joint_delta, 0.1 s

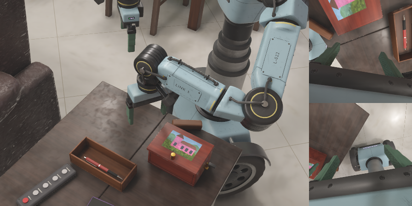R joints 78 1 -75 84 -104 103 -100, 417 65 240, 0 0 -100, 0 -100 0, 110. L joints 39 54 -44 110 64 -100 -36, 403 307 131, 0 1 -100, 98 19 0, 96. Torso joints 151. Camera 612 1038 994, -20 -65 -73, -97 24 6

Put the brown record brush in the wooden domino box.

L466533496591513508483507
